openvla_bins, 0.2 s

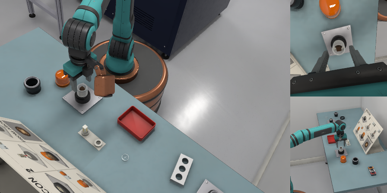R -232 -49 961, -15 60 79, 61 -57 55, 58. Camera 854, 15 -60 -78

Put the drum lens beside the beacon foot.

128 129 129 128 128 128 135
